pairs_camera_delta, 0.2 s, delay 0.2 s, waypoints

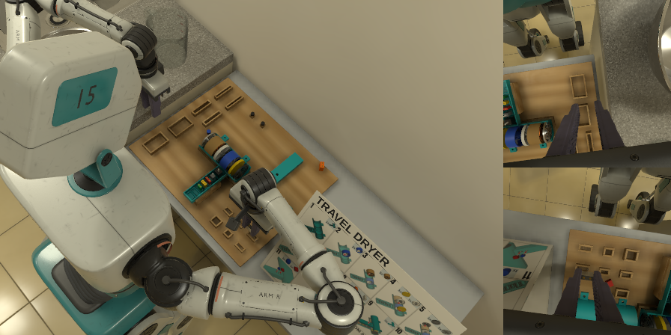R -2 155 1285, -7 45 89, -69 -67 29, 21. L -268 -161 1328, -8 46 89, -68 -67 29, 28. Base. Camera 1279, 7 -46 -89

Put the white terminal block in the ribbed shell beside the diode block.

R: position x=-103 y=-85 z=+5 rotation rx=-0.3 ry=-0.1 rz=+0.0 grip=-21 | L: position x=+0 y=+0 z=+1 rotation rx=-0.3 ry=-0.4 rz=+0.2 | base forward=+0 left=+0 turn_left=+0.0
